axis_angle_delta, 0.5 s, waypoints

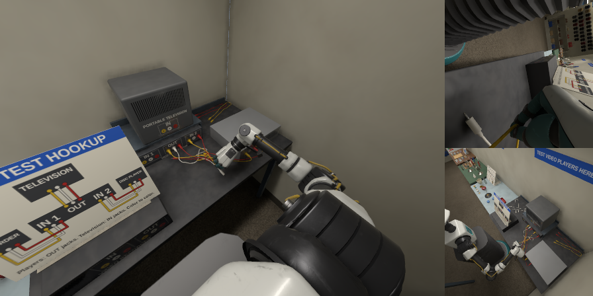R 421 -316 81, 52 23 -82, -40 92 1, 0, tips 14 44 125, 18 50 125, 7 45 63, -10 43 56, -22 42 51. Base. Head -38 45. Camera 68 -56 668, 53 -43 -73, -62 -79 1

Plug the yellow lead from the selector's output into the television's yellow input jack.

position: -0.7 0.6 0.3; rotation: 1.00 0.08 0.02 0.2; thumb: 0.2 2.0 -0.8; index: 0.2 -1.9 -0.8; middle: 0.0 0.0 0.0; ring: 0.0 0.0 0.0; little: 0.0 0.0 0.0
base: 0.0 0.0 0.0
